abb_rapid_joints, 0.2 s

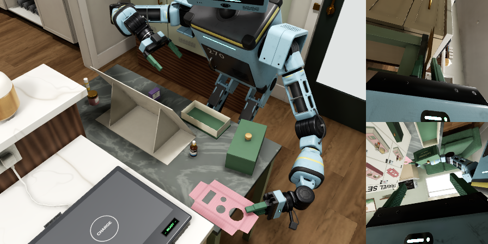R joints 115 57 -67 125 -56 50 -28, 411 -73 272, 0 88 -48, -100 0 0, 110. L joints 48 43 -3 59 138 -53 -9, 626 477 1, 83 -56 0, 0 0 100, 20. Torso joints 355. Base. Camera 1226 692 1022, -54 -46 -70, -65 76 0
T_ROB_R: MoveAbsJ [115.4,57.4,-67.1,125.2,-56.4,49.8,-27.8], vmax, fine, tool0;
T_ROB_R: g_MoveTo 110.0;
T_ROB_L: MoveAbsJ [47.9,43.2,-3.0,59.4,138.1,-53.1,-9.5], vmax, fine, tool0;
T_ROB_L: g_MoveTo 20.3;
Set_torso [355.3];
Set_base [0.0,0.0,0.0];

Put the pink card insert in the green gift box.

T_ROB_L: MoveAbsJ [48.9,42.9,-3.5,58.7,137.7,-53.2,-9.4], vmax, fine, tool0;
Set_base [0.0,-0.1,0.0];
